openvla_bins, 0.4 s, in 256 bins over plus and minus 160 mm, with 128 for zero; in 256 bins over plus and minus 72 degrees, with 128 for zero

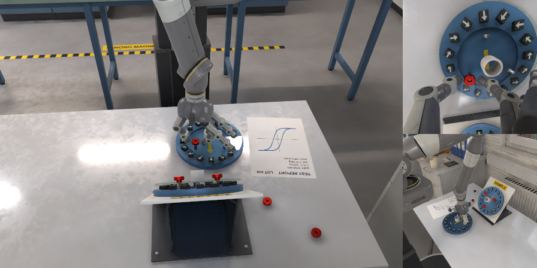R -19 16 1154, -1 73 68, 98 13 -13, 33, tips 0 -29 176, 30 125 156, 0 27 178, -30 124 157. Base. Camera 1600, 1 -73 -69

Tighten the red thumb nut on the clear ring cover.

128 128 128 128 128 128 14 128 136 126 128 124 131 128 116 125 128 125 131 128 128 128
